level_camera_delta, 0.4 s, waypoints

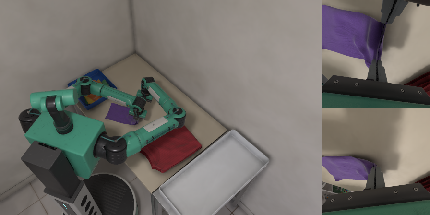R -137 1478 1157, -23 94 -25, 96 17 -24, 2. L -168 1483 1052, -14 98 15, 96 18 -24, 2. Base. Camera 1543, 0 79 61, 100 0 0

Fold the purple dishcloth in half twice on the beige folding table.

R511509498501500502498 L511509497499500499501 B500500500
